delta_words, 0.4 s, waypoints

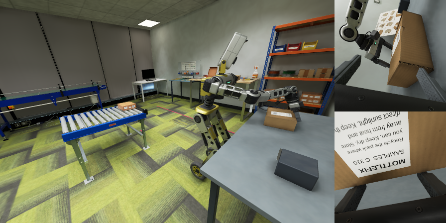R 925 408 789, 33 91 -27, 65 -1 76, 100. L 889 382 1039, -15 0 -99, 0 100 0, 110. Base. Camera 1282, -2 36 93, 100 6 0

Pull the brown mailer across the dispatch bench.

R right 0 tipaway 0 L right 0 B482500500
